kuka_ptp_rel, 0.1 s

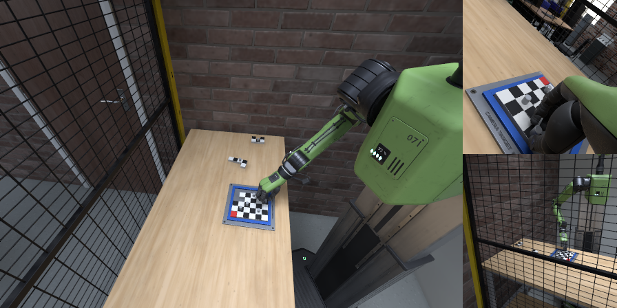R joints -50 31 118 -24 30, 226 -269 39, 10 2 -99, 99 3 10, 14, tips 15 32 124, 24 62 126, 6 61 125, -10 40 66. Torso joints 884. Base. Camera 519 211 803, -20 -71 -67, -96 27 0

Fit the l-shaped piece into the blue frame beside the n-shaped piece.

PTP_REL {A1 -0.17, A2 3.76, A3 0.64, A4 -1.24, A5 4.49}
GRIP(14.7)
